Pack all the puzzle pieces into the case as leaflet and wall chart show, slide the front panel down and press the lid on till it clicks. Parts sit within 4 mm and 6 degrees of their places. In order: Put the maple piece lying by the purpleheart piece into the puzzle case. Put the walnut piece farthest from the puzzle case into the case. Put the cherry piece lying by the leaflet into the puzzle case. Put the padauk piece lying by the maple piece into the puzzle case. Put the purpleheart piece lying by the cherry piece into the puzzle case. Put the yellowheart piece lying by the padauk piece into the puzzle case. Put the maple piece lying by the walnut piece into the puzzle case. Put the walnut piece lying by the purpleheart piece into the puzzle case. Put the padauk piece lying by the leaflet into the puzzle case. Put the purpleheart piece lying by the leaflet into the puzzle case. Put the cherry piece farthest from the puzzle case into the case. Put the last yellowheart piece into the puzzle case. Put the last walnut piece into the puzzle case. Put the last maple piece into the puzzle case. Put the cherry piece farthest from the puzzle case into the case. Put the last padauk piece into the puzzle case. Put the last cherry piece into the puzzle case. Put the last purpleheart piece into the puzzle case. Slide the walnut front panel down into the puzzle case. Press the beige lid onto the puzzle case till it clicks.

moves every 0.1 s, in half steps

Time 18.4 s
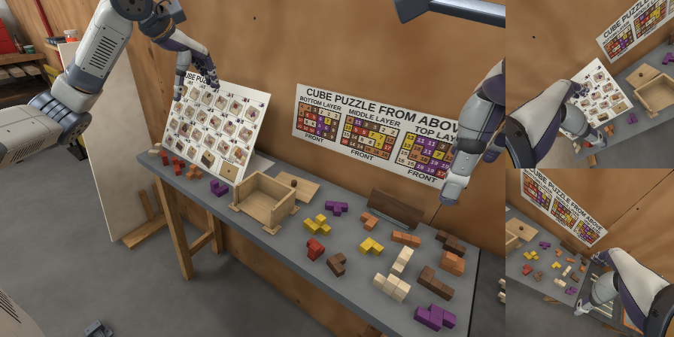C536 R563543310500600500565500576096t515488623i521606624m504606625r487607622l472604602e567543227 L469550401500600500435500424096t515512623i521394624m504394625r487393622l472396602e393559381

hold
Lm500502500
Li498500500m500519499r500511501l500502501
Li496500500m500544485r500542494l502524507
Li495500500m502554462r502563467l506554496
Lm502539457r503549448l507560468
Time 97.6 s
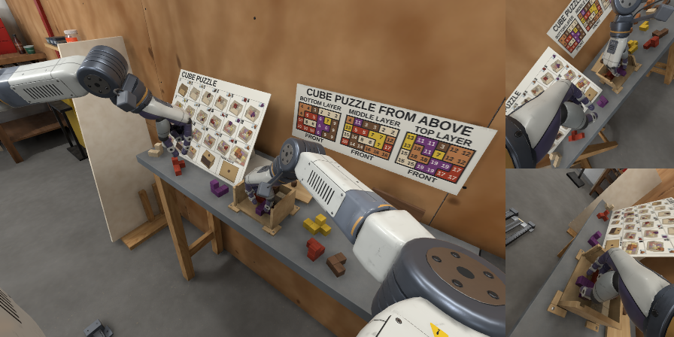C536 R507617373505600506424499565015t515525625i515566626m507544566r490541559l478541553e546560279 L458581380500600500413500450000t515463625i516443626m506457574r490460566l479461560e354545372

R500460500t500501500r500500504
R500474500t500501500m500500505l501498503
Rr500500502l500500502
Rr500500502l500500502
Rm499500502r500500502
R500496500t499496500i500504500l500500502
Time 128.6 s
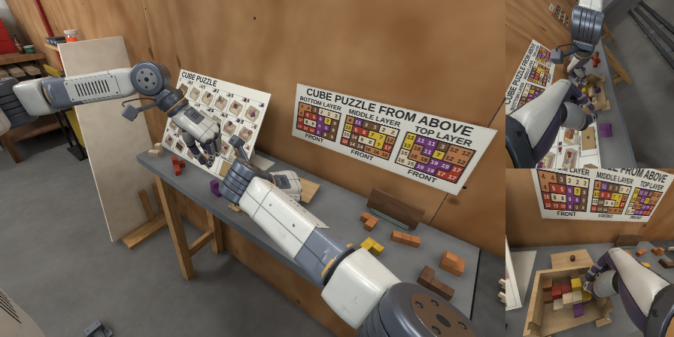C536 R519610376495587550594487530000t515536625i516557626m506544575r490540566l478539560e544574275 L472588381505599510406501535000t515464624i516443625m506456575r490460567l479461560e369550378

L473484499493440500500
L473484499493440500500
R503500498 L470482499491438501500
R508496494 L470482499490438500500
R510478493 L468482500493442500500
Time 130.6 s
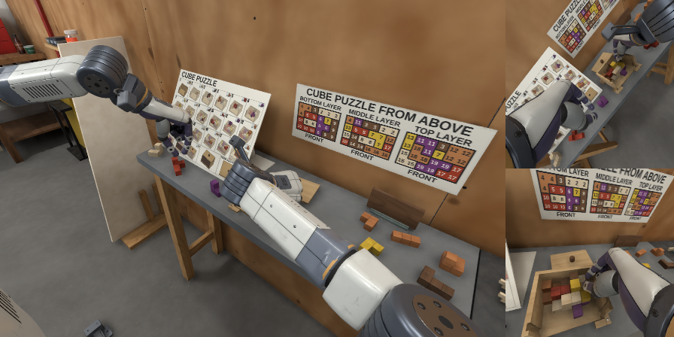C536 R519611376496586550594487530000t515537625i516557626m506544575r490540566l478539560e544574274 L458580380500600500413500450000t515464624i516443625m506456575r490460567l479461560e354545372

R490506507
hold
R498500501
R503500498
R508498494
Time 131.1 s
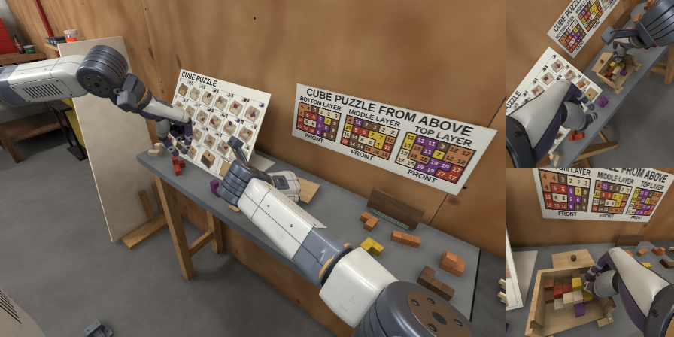C536 R519611376496586550594487530000t515537625i516557626m506544575r490540566l478539560e543574275 L458580380500600500413500450000t515464624i516443625m506456575r490460567l479461560e354545372

R510478493
R509456492
R509446492e513472498
R507452493e513472498
R507470495
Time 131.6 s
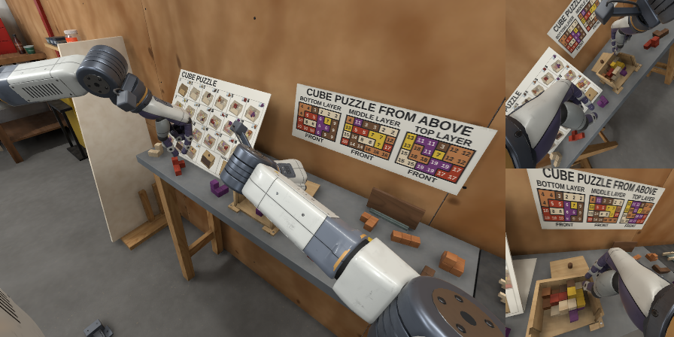C536 R521600374496586551594487530000t515537625i516557626m506544575r490540566l478539560e546570274 L458580380500600500413500450000t515464624i516443625m506456575r490460567l479461560e354544372

R503488498
hold
hold
R514492493499498498500t500495500i500505500
R532486480496496498500t500483500i499517500
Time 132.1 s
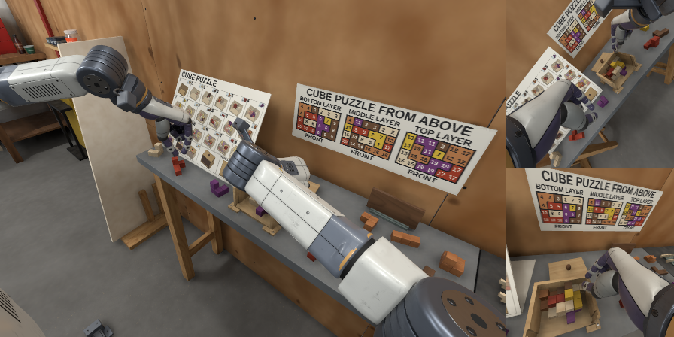C536 R523599373496587550594486531002t515534625i516559626m506544575r490540566l478539560e548569273 L458580380500600500413500450000t515464624i516443625m506456575r490460567l479461560e354544372

R560492463491494497500t500477500i499521500
R581508449488490496500i499518499e547482431
R597516440484486494500i500510499e551480416
R604518435479482495500e548476411
R605518434477480494500e540474414
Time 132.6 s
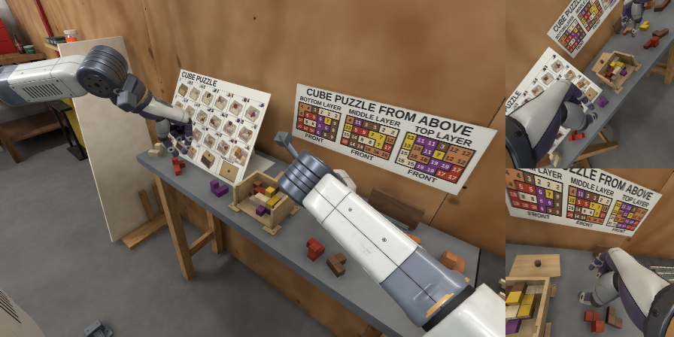C536 R546601358495593536589488544034t515513625i515581625m506544575r490540566l478539560e559564255 L458580380500600500413500450000t515464624i516443625m506456575r490460567l479461560e354544372

R605518434475480493500e533472418
R604518435475480493500e526472426
R604520435475480493500e519474433
R606518436475480493500e514478436
R604518435477480492500e511480442
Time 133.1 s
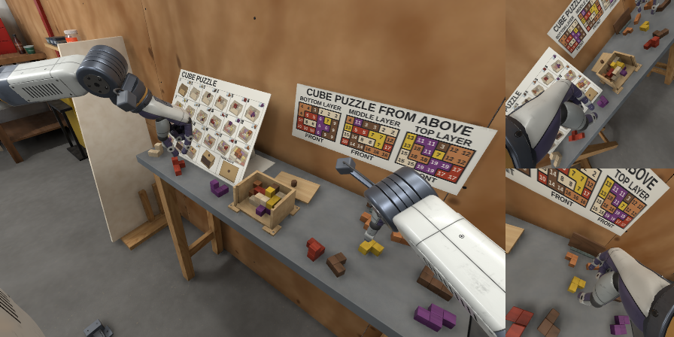C536 R573606340497599514579494562035t515513625i515581625m506544575r490540566l478539560e565557236 L458580380500600500413500450000t515464624i516443625m506456575r490460567l479461560e354544372

R599520436480482492500e507482451
R594520439481486494500
R583522447485488496500
R565528460491492497500
R536534478495496496500
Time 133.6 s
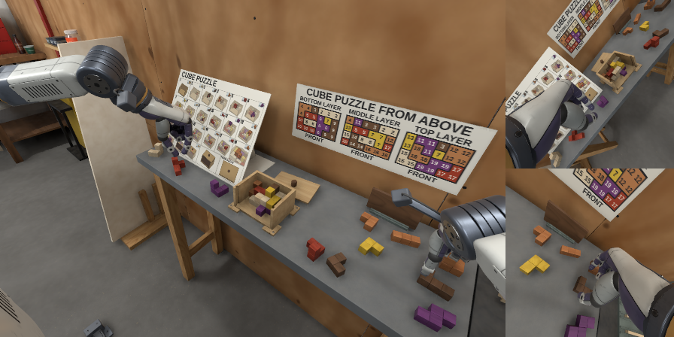C536 R594613326500600501571499570035t515513625i515581625m506544575r490540566l478539560e566555227 L458580380500600500413500450000t515464624i516443625m506456575r490460567l479461560e354544372

R515536490
R502526499
R500508500500500500500
R498500501
hold
R500502500
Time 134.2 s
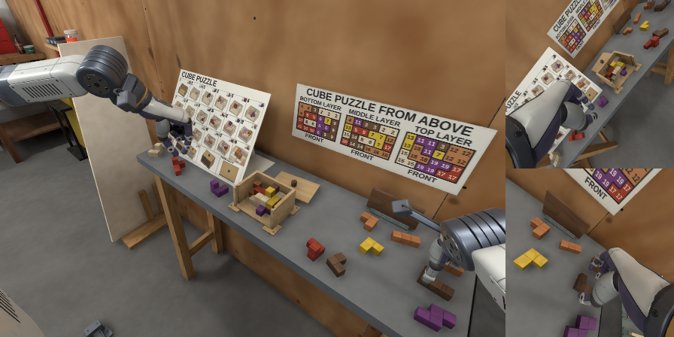C536 R595617326501600500571499571035t515513625i515581625m506544575r490540566l478539560e566557226 L458580380500600500413500450000t515464624i516443625m506456575r490460567l479461560e354544372

R500514500
R500526500t500506499i500495500
R500532500
R500526500t500505500i500495500
R500514500t500503500i500496500
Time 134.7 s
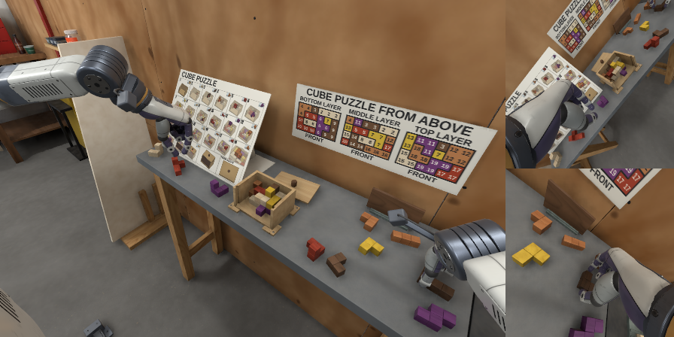C536 R595623326501600500571499571026t515518624i515576625m506544575r490540566l478539560e566559227 L458580380500600500413500450000t515464624i516443625m506456575r490460567l479461560e354544372

Rt500503500i500496500
Rt500504500i500496500
Ri500496500
Rt500499500i499500500
Rt500504499i500496499m500500498r500500498l501500499
R500496500t500506499i500494499m500500497r500500497l501500497
R500476500m500500497r500500497e503486498
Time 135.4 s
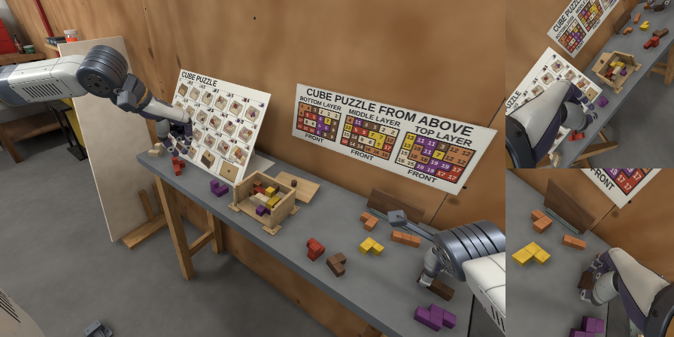C536 R595623326501600500571499571022t515521624i515573625m506544573r490540565l479539559e566559227 L458580380500600500413500450000t515464624i516443625m506456575r490460567l479461560e354544372

R494454502500498500500m500500497r500500497l500500497e505476497
R468444513500486500500i501494499m500500497r500500497e505472497
R438448526498472501500t500506499m500500497r500500497l500500498
R413462536498460501500m500500497r500501497l500501498
R398472542500452500500
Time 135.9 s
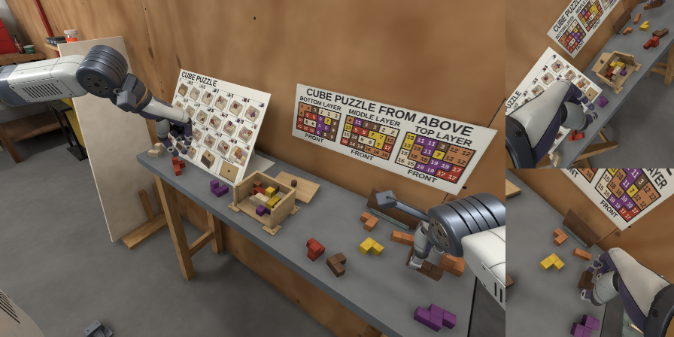C536 R584611330501600500557500582021t515521624i515572625m506544568r490540560l478540555e566554228 L458580380500600500413500450000t515464624i516443625m506456575r490460567l479461560e354544372

R396482540500446500500m500500497l500501498
R399482541501442502500
R404484540501442502500t501506499r500501499e498494533
R407486538500442500500e497492538
R409486537500442500500
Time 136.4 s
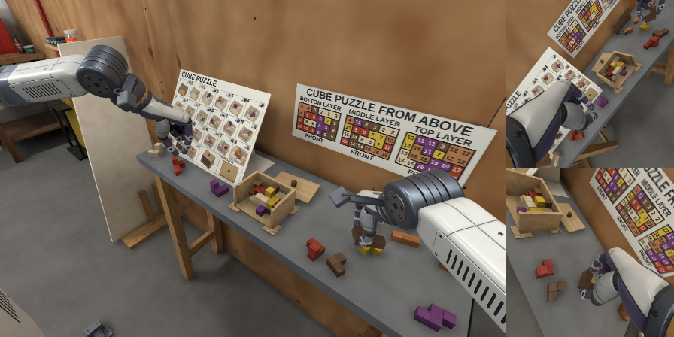C536 R558607341501600500509500600021t515521624i515572625m506544565r490541558l478541553e566553235 L458580380500600500413500450000t515464624i516443625m506456575r490460567l479461560e354544372

R410486536501442502500
R411484537501442502500
R410484538500442500500
R404484540500442500500
R399484541500444500500e476502575
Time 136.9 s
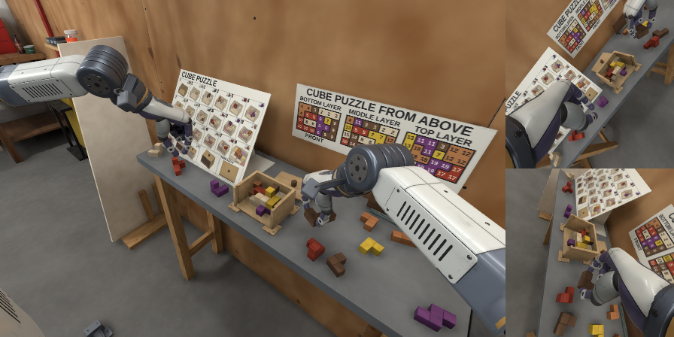C536 R533602351501600501458500591021t515521624i515572625m506544565r490542558l478541553e563555250 L458580380500600500413500450000t515464624i516443625m506456575r490460567l479461560e354544372

R398486539500446500500e471498578
R401484540500450500500
R413488536500460500500
R428498530500472500500
R457514518500484500500
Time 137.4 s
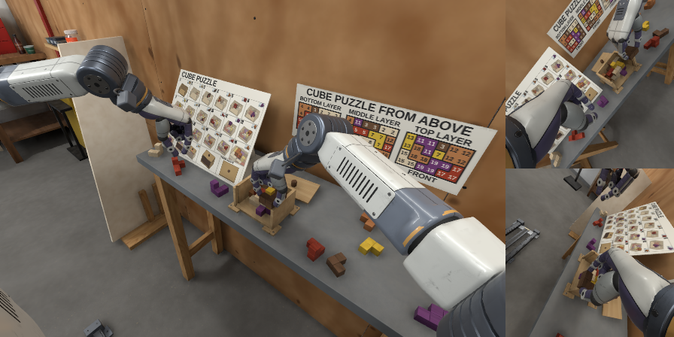C536 R509600361501600501426500567021t515521624i515572625m506544565r490542558l478541553e554555269 L458580380500600500413500450000t515464624i516443625m506456575r490460567l479461560e354544372

R480526506
R496522501 L502500499
R500508500501500502500
hold
hold
